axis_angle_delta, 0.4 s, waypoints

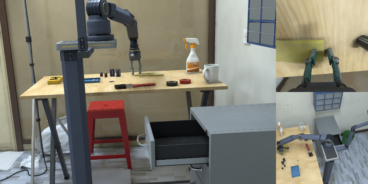R 295 567 739, 4 1 -100, -99 16 -4, 34. Camera 206 -1477 1090, 5 97 -23, 100 -6 -4

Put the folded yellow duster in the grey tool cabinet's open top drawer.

position: 0.0 -0.1 -0.5
